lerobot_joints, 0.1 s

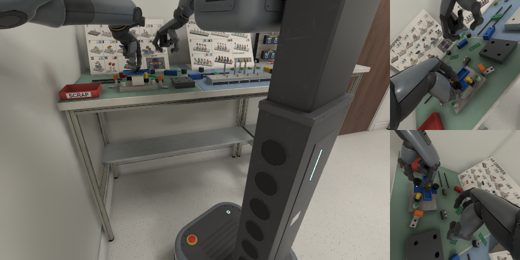R joints 99 59 -104 111 -116 39 -118, 511 -29 987, 1 1 -100, 89 46 1, 21, tips 17 21 108, 26 72 109, 6 44 75, -13 40 67. L joints 25 66 -45 130 47 -56 27, 494 131 951, -1 -1 -100, -77 63 0, 9, tips 17 -29 124, 25 -65 125, 6 -45 63, -14 -43 56. Torso joints 711. Base. Camera -278 454 1104, 68 -55 -48, -63 -78 1
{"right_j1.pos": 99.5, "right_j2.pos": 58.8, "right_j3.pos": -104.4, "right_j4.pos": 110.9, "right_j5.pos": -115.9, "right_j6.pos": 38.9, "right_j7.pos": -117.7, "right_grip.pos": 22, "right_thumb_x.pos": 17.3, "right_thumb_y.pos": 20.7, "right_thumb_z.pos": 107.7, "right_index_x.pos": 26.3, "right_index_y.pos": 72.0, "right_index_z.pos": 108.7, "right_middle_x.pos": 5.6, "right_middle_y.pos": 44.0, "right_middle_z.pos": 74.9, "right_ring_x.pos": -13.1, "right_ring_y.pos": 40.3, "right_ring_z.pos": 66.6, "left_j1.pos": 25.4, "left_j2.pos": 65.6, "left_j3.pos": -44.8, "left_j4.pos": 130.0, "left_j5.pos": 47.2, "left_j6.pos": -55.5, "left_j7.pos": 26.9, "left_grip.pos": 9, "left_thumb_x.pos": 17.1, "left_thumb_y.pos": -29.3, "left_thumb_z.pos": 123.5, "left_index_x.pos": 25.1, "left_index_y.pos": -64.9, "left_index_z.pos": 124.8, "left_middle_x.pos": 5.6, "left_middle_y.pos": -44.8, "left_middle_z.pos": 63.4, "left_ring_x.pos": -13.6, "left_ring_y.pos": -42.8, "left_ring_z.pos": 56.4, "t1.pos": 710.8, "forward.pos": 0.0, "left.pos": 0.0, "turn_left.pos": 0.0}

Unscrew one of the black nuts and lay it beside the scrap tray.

{"right_j1.pos": 99.5, "right_j2.pos": 58.8, "right_j3.pos": -104.4, "right_j4.pos": 111.0, "right_j5.pos": -115.9, "right_j6.pos": 38.9, "right_j7.pos": -117.7, "right_grip.pos": 21, "right_thumb_x.pos": 17.3, "right_thumb_y.pos": 21.2, "right_thumb_z.pos": 107.8, "right_index_x.pos": 26.0, "right_index_y.pos": 72.1, "right_index_z.pos": 108.7, "right_middle_x.pos": 5.6, "right_middle_y.pos": 44.0, "right_middle_z.pos": 75.0, "right_ring_x.pos": -13.1, "right_ring_y.pos": 40.3, "right_ring_z.pos": 66.7, "left_j1.pos": 25.4, "left_j2.pos": 65.6, "left_j3.pos": -44.8, "left_j4.pos": 130.0, "left_j5.pos": 47.2, "left_j6.pos": -55.5, "left_j7.pos": 26.8, "left_grip.pos": 0, "left_thumb_x.pos": 18.9, "left_thumb_y.pos": -37.4, "left_thumb_z.pos": 121.9, "left_index_x.pos": 24.1, "left_index_y.pos": -56.4, "left_index_z.pos": 122.5, "left_middle_x.pos": 5.6, "left_middle_y.pos": -44.9, "left_middle_z.pos": 63.2, "left_ring_x.pos": -13.4, "left_ring_y.pos": -42.5, "left_ring_z.pos": 56.6, "t1.pos": 710.8, "forward.pos": 0.0, "left.pos": 0.1, "turn_left.pos": 0.0}
